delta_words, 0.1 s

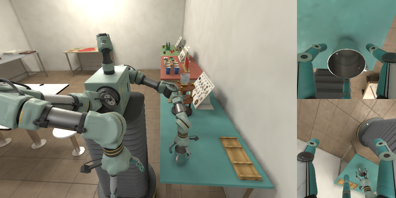R -117 491 291, 0 100 0, 7 0 100, 142, tips 0 -82 147, 71 41 147, -71 41 147. L 181 780 633, 0 100 0, 48 0 -87, 109, tips 0 63 147, 54 -31 147, -54 -31 147. Base. Camera 867, -2 50 86, 100 4 0

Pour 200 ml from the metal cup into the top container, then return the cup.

R right 0 tipaway 0m500500500 L down 17 tipaway 0 open 1t500500500i501500500m500500500 B500500500
